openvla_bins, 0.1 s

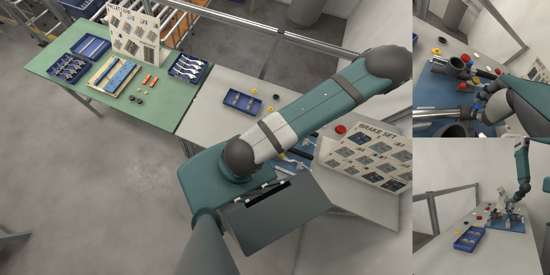R 421 26 884, 0 37 93, 89 -43 17, 10, tips 16 32 124, 24 56 126, 7 59 125. Base. Head -25 68. Camera 934, 0 -37 -93

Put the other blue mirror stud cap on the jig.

128 128 129 128 128 128 0 128 128 128 128 128 128 128 128 128 128 128 128 128 128
